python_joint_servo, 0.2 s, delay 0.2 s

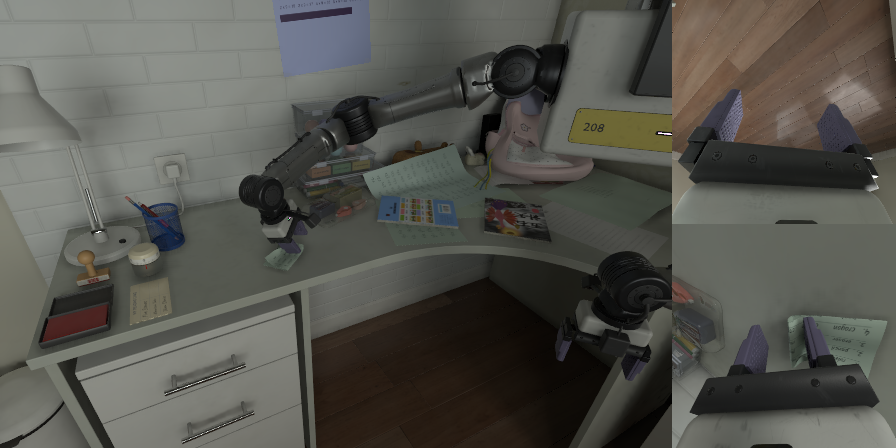R joints 7 71 -19 70 81 -101 72, 308 -652 780, -42 20 -89, 91 13 -40, 46. L joints 42 16 -76 103 44 -97 78, 379 -7 731, 0 0 -100, 0 100 0, 94. Torso joints 301. Camera 978 -250 1263, -80 -35 -49, -40 92 0
right.servo_j([0.122, 1.241, -0.324, 1.227, 1.420, -1.757, 1.248])
right.gripper.move(0.046)
left.servo_j([0.725, 0.277, -1.328, 1.791, 0.773, -1.690, 1.360])
left.gripper.move(0.094)
torso.move(0.301)

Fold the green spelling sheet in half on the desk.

right.servo_j([-0.011, 1.328, -0.303, 1.426, 1.347, -1.613, 1.441])
